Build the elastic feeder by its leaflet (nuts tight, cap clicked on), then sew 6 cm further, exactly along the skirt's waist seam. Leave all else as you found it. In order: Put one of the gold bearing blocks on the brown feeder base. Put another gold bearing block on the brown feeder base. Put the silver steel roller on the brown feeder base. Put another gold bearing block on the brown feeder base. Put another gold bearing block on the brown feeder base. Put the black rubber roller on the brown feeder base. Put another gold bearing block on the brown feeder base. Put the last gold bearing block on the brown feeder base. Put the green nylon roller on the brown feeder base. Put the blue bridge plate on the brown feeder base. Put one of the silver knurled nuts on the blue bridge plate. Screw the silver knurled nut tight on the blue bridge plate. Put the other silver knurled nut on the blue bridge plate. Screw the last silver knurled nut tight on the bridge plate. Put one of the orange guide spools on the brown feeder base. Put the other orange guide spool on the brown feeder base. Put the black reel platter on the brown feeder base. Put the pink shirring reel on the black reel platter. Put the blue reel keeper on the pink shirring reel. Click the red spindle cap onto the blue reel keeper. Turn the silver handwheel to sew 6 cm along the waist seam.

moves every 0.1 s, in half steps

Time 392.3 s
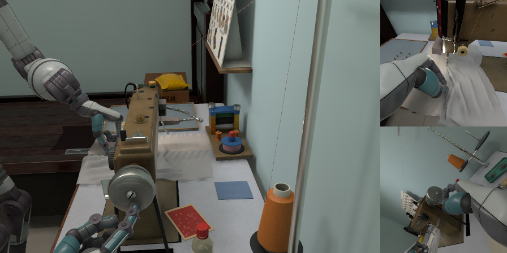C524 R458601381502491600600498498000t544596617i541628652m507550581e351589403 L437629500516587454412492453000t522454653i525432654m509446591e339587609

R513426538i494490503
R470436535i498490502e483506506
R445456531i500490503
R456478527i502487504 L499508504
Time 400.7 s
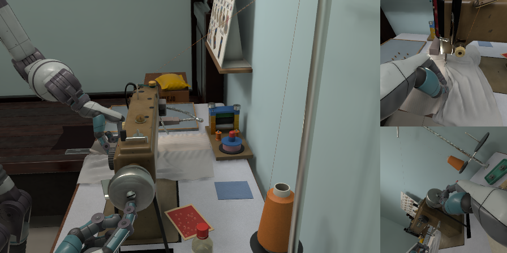C524 R459599380502491600600499498000t544596617i540616655m507550581e351589404 L439629499516587453412491453000t522454653i525433654m509446591e339588607

R511420541i494493501 L502508506
R471422539i497496501
R438446535i500493501
R422488530i503493502
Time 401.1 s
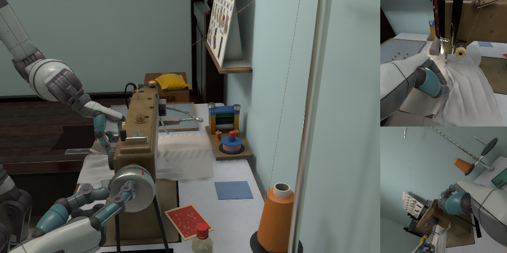C524 R452587381502494600600501498000t544596617i534634650m507550581e346591406 L439629499516587453412491453000t523454653i525434653m509446591e339588607

R424528525i505493502e448506488
R453564524i502489504e466498473
R490580522i500484505
R533574525
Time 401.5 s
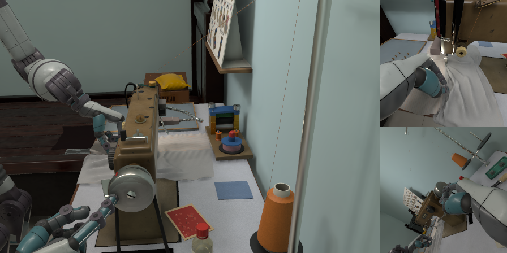C524 R445600382500493600600498499000t544596617i546638648m507550581e338592405 L438629499517587453412491453000t523454653i525433654m509446591e339588607

R566548529i495483506
R578506531i494486505
R572470533i493489504
R545436534i494493502
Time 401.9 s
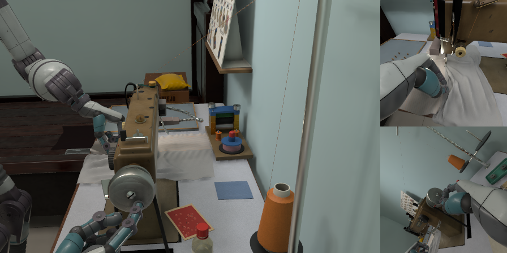C524 R459599381501492600600499499000t544596617i540629652m507550581e350589402 L439629499516587453412491453000t522454653i525433654m509446591e339588607

R511418534i494494502
R468428530i498494502
R435452526i500493503
R422492524i503489504
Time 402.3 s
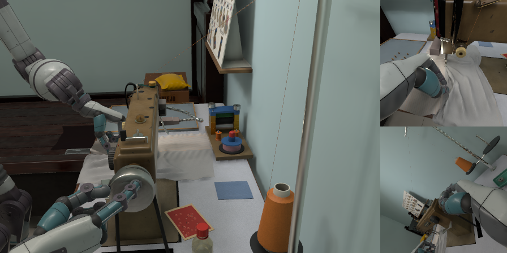C524 R452587382501494600600501500000t544596617i535645646m507550581e343591403 L439629499516587453412491453000t523454653i525434653m509446591e339588607

R427528520i503484506
R453562518i501480507
R490580520i499479508
R533574523i496479508 L501508504
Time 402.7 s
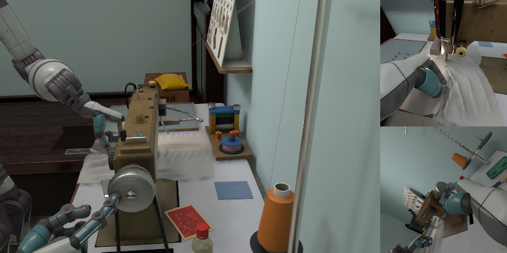C524 R445600382500493600600498500000t544596617i547641647m507550581e338592405 L439629499517587453412491453000t523454653i525433654m509446591e339588607

R566550527i494480507
R582510530i493480506
R576472534i492484505
R545438536 L504508505
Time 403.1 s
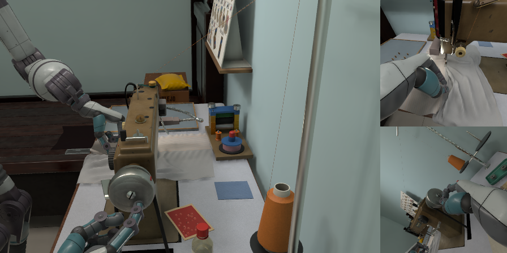C524 R460599381501492600600499499000t544596617i540626653m507550581e350588402 L439629499516587453412491453000t522453653i525433654m509446591e339588607

R511422539i493490502
R467428534i497491502
R434450530i499492502
R420490524i500488504
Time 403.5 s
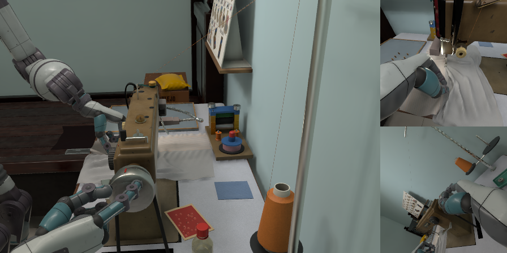C524 R453587383501494600600501499000t544596617i535643646m507550581e343591403 L439629499516587453412491453000t523455653i525435653m509446591e340588607

R425530521i501483506
R452564520i500478508
R488582521i500476509
R531572523i497475509
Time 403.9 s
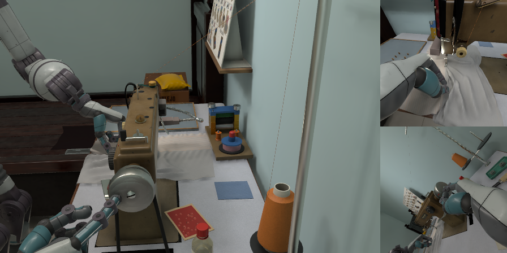C524 R446600382501493600600498499000t544596617i546640648m507550581e338592405 L439629499516587453412491453000t523454653i525434653m509446591e340588607

R563548525
R578508531i491481506
R575470534i491485504
R547438535i493487503
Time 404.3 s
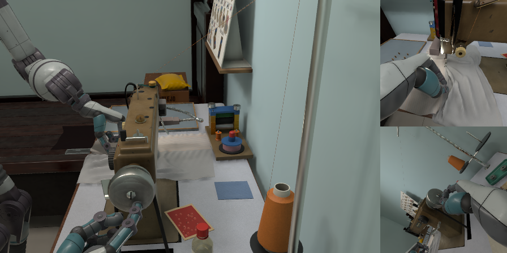C524 R460599381502492600600499498000t544596617i537623654m507550581e350588402 L439629499516587453412491453000t522453653i525434653m509446591e340588607

R512422536i495491502
R470428535i500493501 L500506506
R437450531i503492502
R418492525i504490503
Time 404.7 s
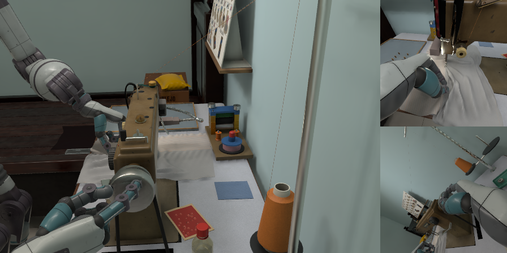C524 R453587382501494600600501499000t544596617i535640648m507550581e344590403 L439629499516587453412491453000t523454653i525435653m509446591e340588607

R421530522i504485505e463510508
R450562521i501482506
R488578521i499481507
R529574524i495480507
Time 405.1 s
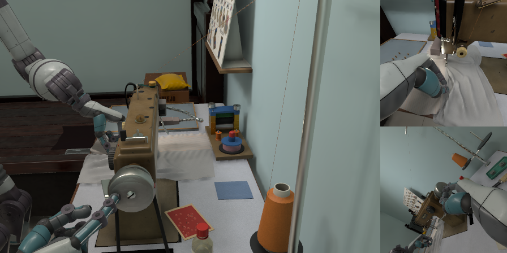C524 R445600382500493600600498500000t544596617i547640648m507550581e338592405 L439629500516587453412491453000t523454653i525434653m509446591e339588607

R561552526i494480507
R578510531i492481506 L503506503
R575472534
R547438535i493490503
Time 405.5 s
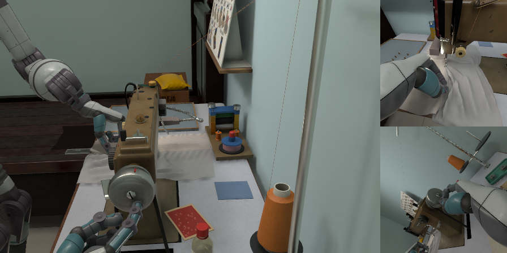C524 R460599381501492600600499498000t544596617i540625653m507550581e350588402 L439629499516587453412491453000t522453653i525434653m509446591e340588607

R512424536i494493502
R470436535i498497501
R444460529i499492502 L503506508
R456480527i500488504
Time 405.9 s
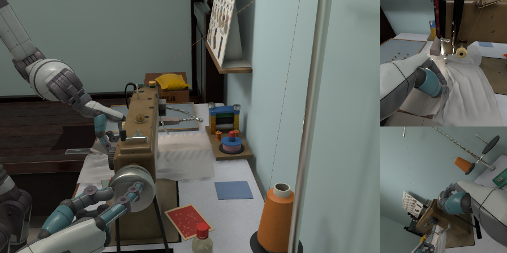C524 R454588382501494600600501499000t544596617i535642647m507550581e345590404 L439629500516587453412491453000t523454653i525435653m509446591e340588607

Ri500483506
Ri501482506
Ri501481507
R491500524i502480507
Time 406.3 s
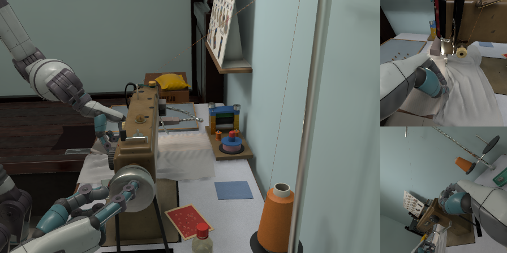C524 R453588382501493600600500499000t544596617i536642647m507550581e343591404 L439629500516587453412491453000t523454653i525435653m509446591e340588607

R463510523i502479507
R443526519i502477507 L501506504
R452554520i501476508
R482574521i498476508 L501508502
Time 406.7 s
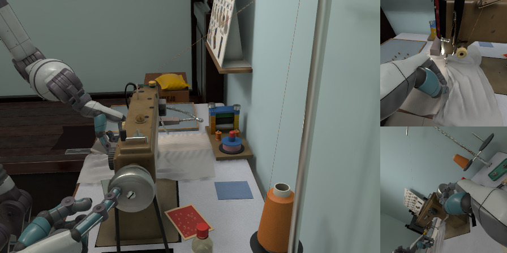C524 R445596382500493600600499500000t544596617i547641647m507550581e338592405 L439629500516587453412491453000t523454653i525434653m509446591e340588607

R527572523i495475508 L501508504
R561550526i491475508
R578510531i489478506
R575472534i489484504
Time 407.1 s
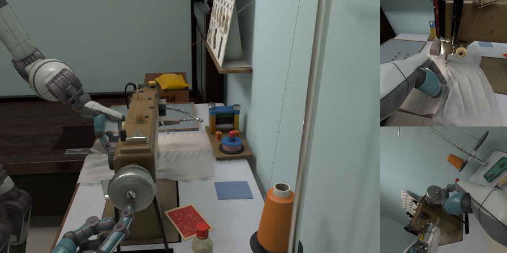C524 R457602380501491600600498498000t544596617i543622653m507550581e348589402 L439629499516587453412491453000t522453653i525434653m509446591e340588607

R547436539i491486503
R511420541i495491501
R468424538i500493501
R434446535i503492502 L499508504
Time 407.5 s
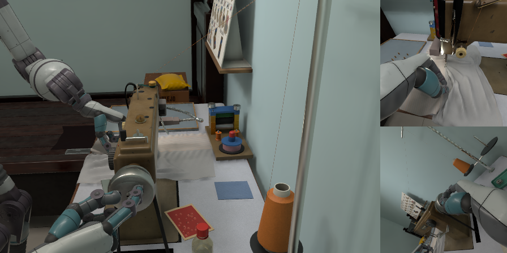C524 R457588381502494600600501498000t544596617i533631651m507550581e347589402 L439629499516587453412491453000t523454653i525435653m509446591e340588607

R420490531i504492502
R427530526i505490503
R455562523i502485505
R490578522i500483506
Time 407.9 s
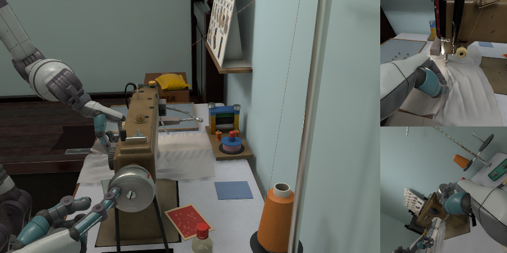C524 R445596382501494600600499499000t544596617i545641647m507550581e337592405 L439629499516587453412491453000t523454653i525434653m509446591e339588607

R531572523
R561550526i495482506
R576508527i493483506
R573470531i493486505
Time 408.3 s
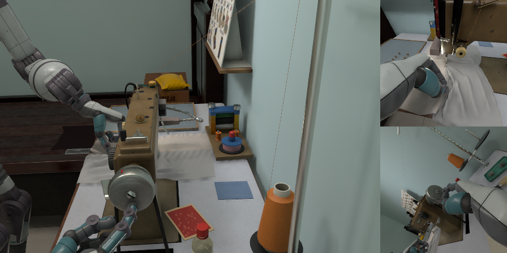C524 R457602381501492600600498499000t544596617i544629652m507550581e348589402 L439629499516587453412491453000t522453653i525434653m509446591e339588607

R547438533i493489504
R511422534i494492502e509498501
R468428532i496492502
R435452528i500492502
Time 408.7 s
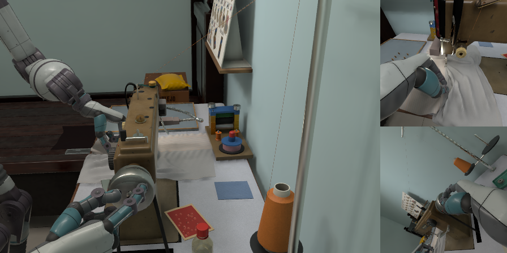C524 R457588382501494600600501499000t544596617i534638649m507550581e348589403 L439629499516587453412491453000t523454653i525435653m509446591e339588607

R419492523i500490503
R422532519i501484506
R451564518i501482507
R487580519i500481507 L502508506
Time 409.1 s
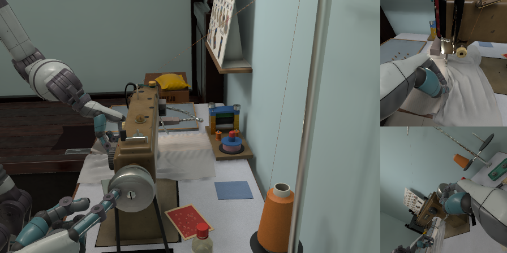C524 R444596382500494600600499500000t544596617i544643647m507550581e338592405 L439629499516587453412491453000t523454653i525434653m509446591e339588607

R530572522i497480507
R564550523i494480507
R578508527i491481506 L503508503
R573468531i491485504
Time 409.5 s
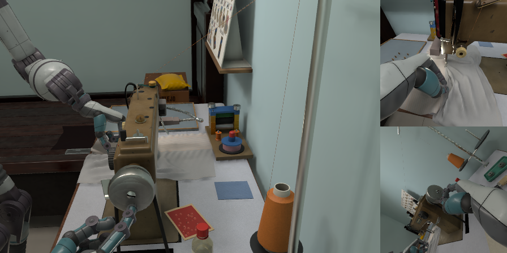C524 R457602381501492600600498499000t544596617i541628652m507550581e349589402 L439629499516587453412491453000t522454653i525434653m509446591e340588607

R547436533
R511422534i496492502
R471426533i500494502
R437450527i503493503
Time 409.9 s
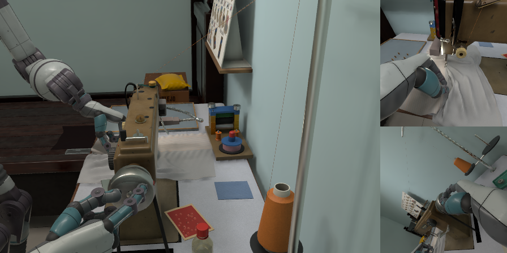C524 R457588382501494600600501499000t544596617i534638649m507550581e348589403 L440629499516587453412491453000t523455653i525435653m509446591e340588607

R421492522i504489504
R426532518i504484505
R453562518i501480507
R490578520i498478507 L501508504
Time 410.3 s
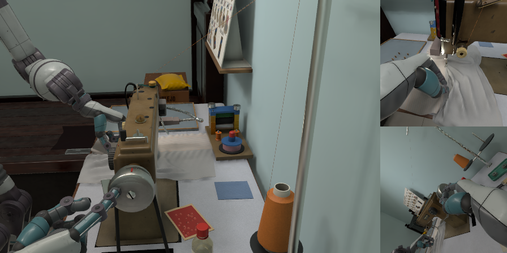C524 R445596382500494600600499500000t544596617i545641647m507550581e338592405 L439629500516587453412491453000t523454653i525435653m509446591e340588607

R531570523i495480507
R561550526i494480507
R575512530i492484505
R572472533 L503508503
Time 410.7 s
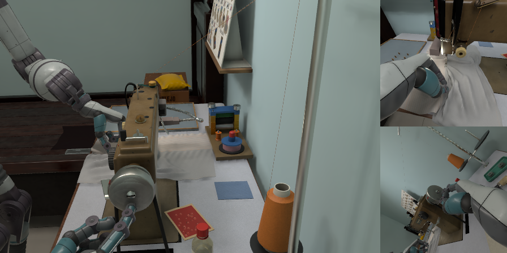C524 R457602381501492600600498499000t544596617i543626653m507550581e348589402 L439629499516587453412491453000t523453653i525434653m509446591e340588607

R545438536i493489503
R511422539i494491502
R470426535i498492502e481506506
R439448531i500494502e465512508
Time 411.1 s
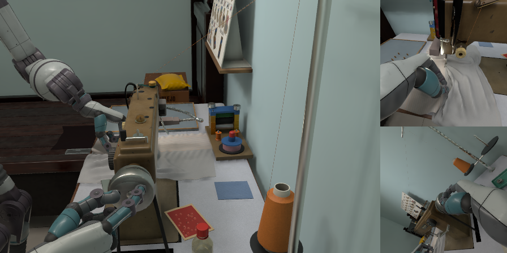C524 R456588382501494600600501499000t544596617i533636650m507550581e348590403 L440629499516587453412491453000t522454653i525435653m509446591e340588607

R422490526i502493502e456512506
R425532523i503488504
R454564520i501484506
R487582519i502483507
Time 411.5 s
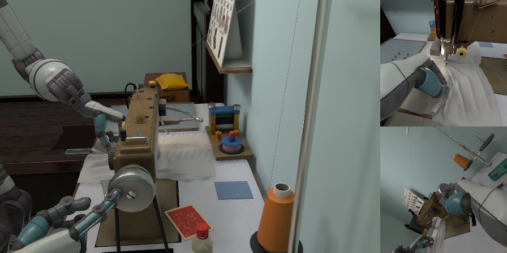C524 R445596382500494600600499500000t544596617i543644646m507550581e338592406 L439629499516587453412491453000t523454653i525435653m509446591e340588607

R530572522i498482507
R563548525i495481507 L503508503
R577508529i492482506
R574470532i491485505
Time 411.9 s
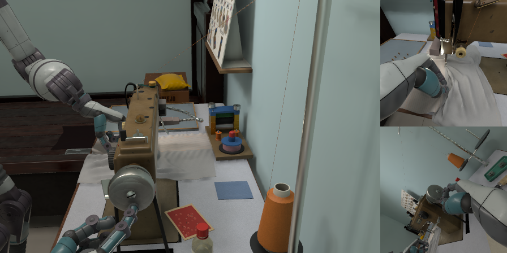C524 R457602381501492600600498499000t544596617i543631651m507550581e349589403 L439629499516587453412491453000t522454653i525435653m509446591e340588607

R547438533i494488503
R513424534i495491502
R470438531i499492502
R444460527i500490503
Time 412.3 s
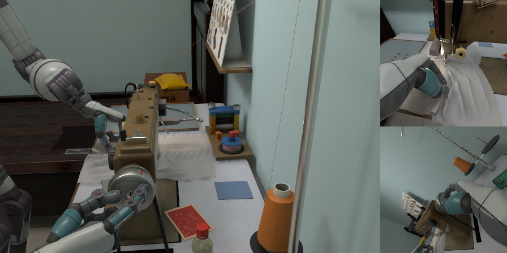C524 R457590382501494600600501499000t544596617i536640648m507550581e348589404 L440629499516587453412491453000t523454653i525435653m509446591e340588607

R458480525i501488504
R482492521i501483506
R495498523
Ri501482507
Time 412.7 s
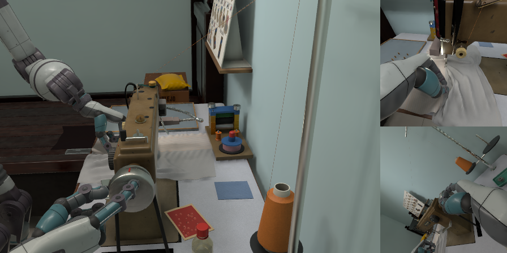C524 R453588382500494600600501500000t544596617i537642647m507550581e344591404 L440629499516587453412491453000t523454653i525435653m509446591e340588607

R490502522i502481507
R465512522i502479507
R446528520i502478508
R454556520i500477508
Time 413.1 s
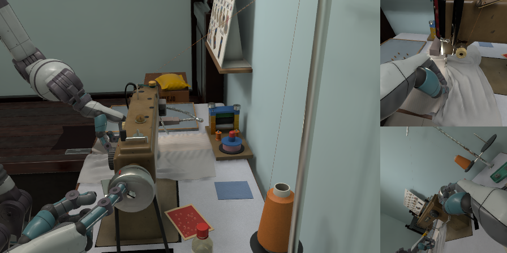C524 R446592382500494600600500500000t544596617i545643647m507550581e340592405 L440629499516587453412491453000t523454653i525435653m509446591e340588607

R482574521i497476508
R527568523i495475508 L504508505
R561546526i490475508
R578508531i488478506
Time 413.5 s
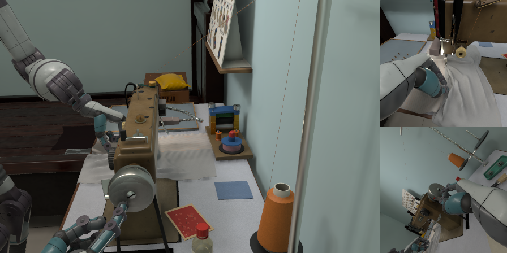C524 R453603381501491600600498499000t544596617i548628652m507550581e345590404 L439629499516587453412491453000t523454653i525435653m509446591e340588607

R575472534i488484504
R546440537i490489502
R511424541i494490502
R468428538i499492501 L503508508
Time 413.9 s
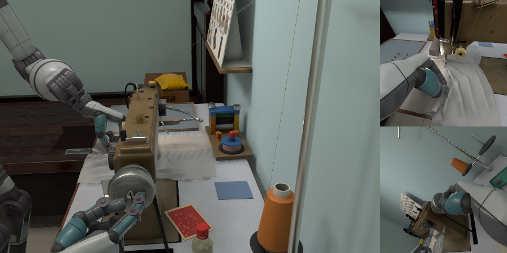C524 R460591381502493600600501498000t544596617i531625653m507550581e350589403 L440629499516587453412491453000t523454653i525436653m509446591e340588607

R435448534i503491502
R420490531i505491502e455514511
R423528528i506489504e465510509
R451564525i504486505e489502499 L499508504
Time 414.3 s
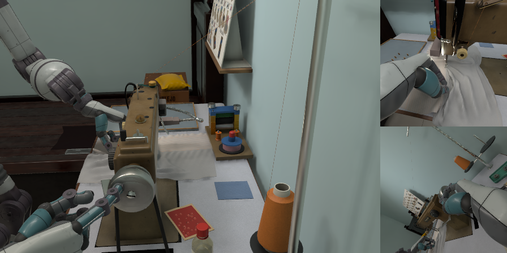C524 R445592382501494600600500499000t544596617i541642647m507550581e339592406 L440629500516587453412491453000t522454653i525435653m509446591e340588607

R489580523i501482506
R532574525i496481507
R564550527i494481507
R579510529i492483506
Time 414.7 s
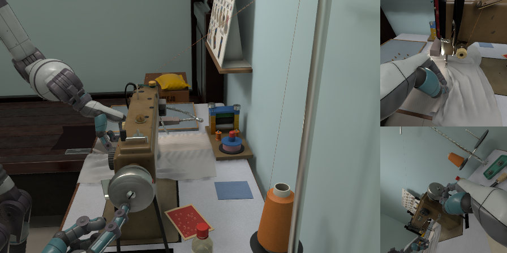C524 R453604381501492600600498499000t544596617i547632651m507550581e346590404 L440629500517587453412492453000t522454653i525434653m509446591e340588607

R574472532i492486504
R547436533i492489503
R511420534i493491502
R470426531i496492502
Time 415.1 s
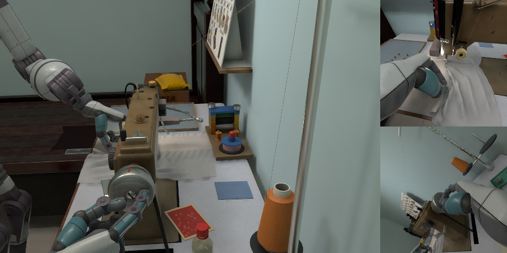C524 R460591382501493600600500499000t544596617i534633651m507550581e351589403 L440629499516587453412491453000t522454653i525435653m509446591e340588607

R439450526i499493502
R421492522i502489504
R422530519i503484506
R451564518
